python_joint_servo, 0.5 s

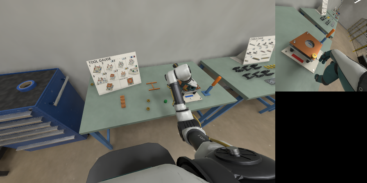R joints 26 22 94 -19 -112 71, 454 -463 995, 0 -1 -100, 4 -100 1, 46, tips 15 17 124, 23 77 125, 6 77 126, -10 40 66, -22 39 60. Torso joints 402. Base. Head -12 48. Camera 74 -22 1502, 65 -14 -75, -21 -98 0
arm.servo_j([0.460, 0.377, 1.639, -0.332, -1.958, 1.232])
arm.gripper.move(0.046)
arm.move_thumb(0.015, 0.017, 0.124)
arm.move_index(0.023, 0.077, 0.125)
arm.move_middle(0.006, 0.077, 0.126)
arm.move_ring(-0.010, 0.040, 0.066)
arm.move_little(-0.022, 0.039, 0.060)
torso.move(0.402)
base.move(0.000, 0.000, 0.000)
head.move(-0.210, 0.838)

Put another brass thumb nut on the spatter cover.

arm.servo_j([0.250, 0.259, 1.860, -0.413, -1.927, 1.175])
arm.move_thumb(0.015, 0.016, 0.124)
arm.move_middle(0.006, 0.077, 0.125)
arm.move_little(-0.021, 0.039, 0.059)
